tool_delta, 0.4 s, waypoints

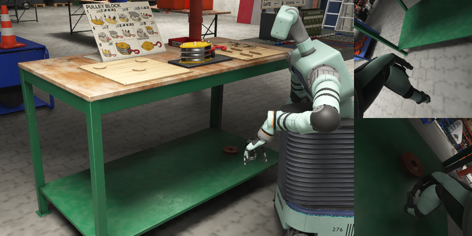R 477 1047 2163, 0 100 0, -62 0 78, 5, tips 14 27 90, 15 53 91, 5 38 54. L 336 723 1407, 20 98 -1, 98 -20 -6, 48, tips 13 2 105, 12 -81 106, 5 -37 62. Base. Camera 1248, 0 35 94, 100 -1 0

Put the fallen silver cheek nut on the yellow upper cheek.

R507479484500500500495t500504499i501496499m500500500 L500500500500500500499t500500500i500500500m500500500 B499501500
